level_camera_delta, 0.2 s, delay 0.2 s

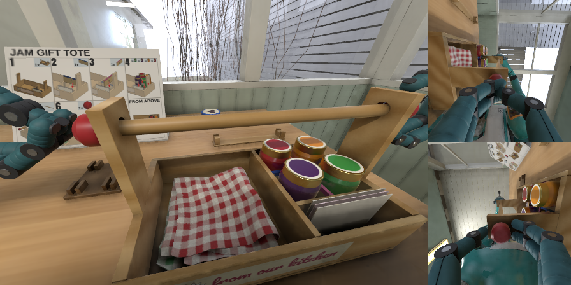R 255 56 195, -98 -1 -18, -2 100 1, 40, tips 0 -28 145, 12 28 146, -12 28 146. L -147 50 120, 99 1 17, 2 -100 -2, 0, tips 0 -1 141, 12 2 143, -12 2 143. Base. Head -10 30. Camera 232, 0 50 87, 100 0 0

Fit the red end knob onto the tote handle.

R526502505500500498517t500491500i500509500m500508500 L478505497498500500514t500517504i500483503m500483503 B500500500 E500500
